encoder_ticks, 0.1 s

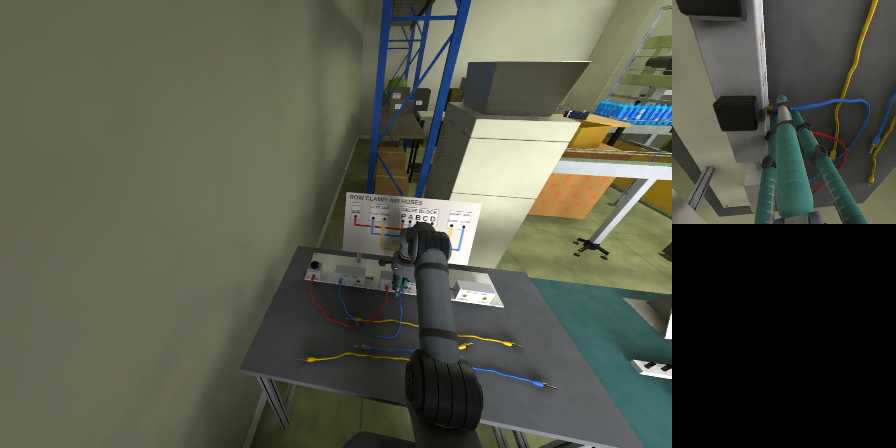R joints -9 9 65 66 -15 57 31, 691 23 52, 0 0 -100, -73 -68 0, 29. Torso joints 856. Base. Camera 27 184 856, 80 14 -58, 17 -99 0
1948,2151,2787,2795,1876,2701,2401,29,856,0,0,2048

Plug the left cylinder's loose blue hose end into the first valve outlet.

1947,2156,2761,2821,1876,2702,2398,29,856,0,0,2048
